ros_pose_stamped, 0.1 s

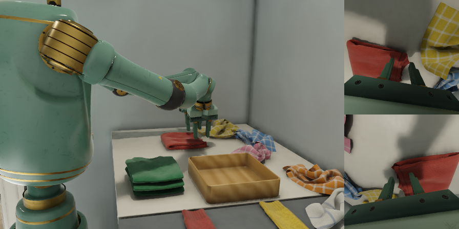R 597 33 849, 11 19 -98, -97 23 -6, 40. L 619 127 853, 4 -11 -99, 97 -23 6, 40. Base. Camera -53 -976 1222, 44 86 -24, 89 -45 1
right_pose: {position: {x: 0.5969, y: 0.0327, z: 0.8489}, orientation: {x: -0.620, y: 0.777, z: 0.040, w: 0.100}}
right_gripper: {position: 0.0400}
left_pose: {position: {x: 0.6188, y: 0.1271, z: 0.8528}, orientation: {x: 0.785, y: 0.617, z: -0.018, w: 0.053}}
left_gripper: {position: 0.0397}
base: {forward: 0.0000, left: 0.0000, turn_left: 0.000}

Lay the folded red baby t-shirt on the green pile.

right_pose: {position: {x: 0.5853, y: 0.0330, z: 0.8486}, orientation: {x: -0.619, y: 0.780, z: 0.050, w: 0.080}}
right_gripper: {position: 0.0500}
left_pose: {position: {x: 0.6070, y: 0.1306, z: 0.8520}, orientation: {x: 0.784, y: 0.619, z: -0.027, w: 0.034}}
left_gripper: {position: 0.0497}
